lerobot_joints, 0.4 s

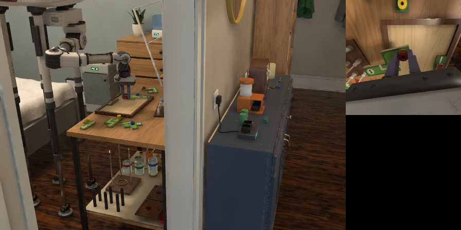R joints 81 87 -97 126 84 -86 -57, 609 -117 82, 0 0 -100, -97 -23 0, 21. Torso joints 676. Base. Camera 1566 -1974 820, -32 87 -38, 94 34 -1
{"j1.pos": 80.7, "j2.pos": 87.2, "j3.pos": -97.0, "j4.pos": 125.9, "j5.pos": 83.5, "j6.pos": -86.0, "j7.pos": -57.4, "grip.pos": 19, "t1.pos": 675.9, "forward.pos": 0.0, "left.pos": 0.0, "turn_left.pos": 0.0}

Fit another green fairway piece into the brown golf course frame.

{"j1.pos": 80.1, "j2.pos": 87.0, "j3.pos": -99.2, "j4.pos": 131.3, "j5.pos": 81.9, "j6.pos": -85.1, "j7.pos": -68.7, "grip.pos": 0, "t1.pos": 681.3, "forward.pos": 0.0, "left.pos": 0.0, "turn_left.pos": 0.0}
